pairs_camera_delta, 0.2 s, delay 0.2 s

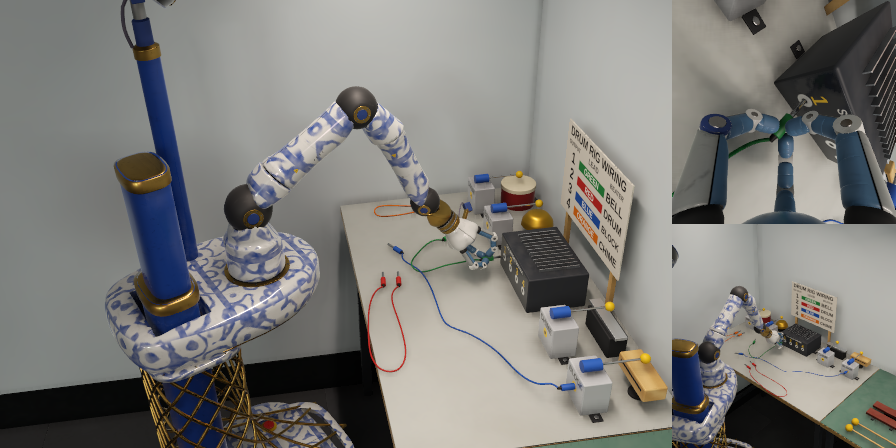R 400 90 1971, 71 59 39, 39 14 -91, 10, tips 0 -15 133, 9 5 131, -11 9 132. Base. Camera 1188, -6 -85 -53

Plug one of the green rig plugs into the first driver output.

position x=+7 y=+0 z=+1 rotation rx=+0.0 ry=+0.0 rz=-0.1 grip=-2 thumb thumb_x=+0 thumb_y=+2 thumb_z=-1 index index_x=+1 index_y=+0 index_z=+1 middle middle_x=+1 middle_y=-2 middle_z=-1
